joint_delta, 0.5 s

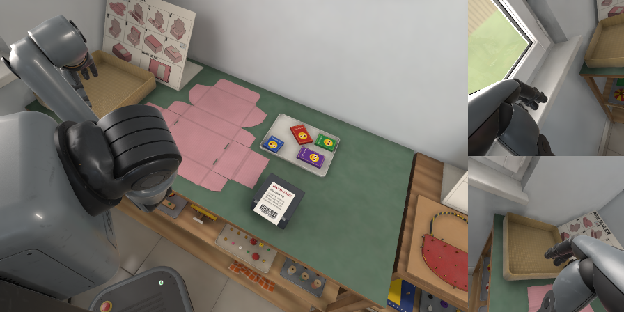R joints 15 1 -22 135 -11 -114 20, 472 -134 276, -1 0 -100, 100 0 -1, 96, tips 17 -13 122, 29 106 123, 6 107 125, -18 107 121. L joints 8 35 3 142 32 -107 28, 467 282 295, -1 0 -100, -100 0 1, 96, tips 17 13 122, 29 -106 123, 6 -107 125, -18 -107 121. Torso joints 738. Base. Camera -178 -230 773, 51 -29 -81, -41 -91 7

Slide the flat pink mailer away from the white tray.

R498501501503501500499500 L501500498502499499502500 B495500446
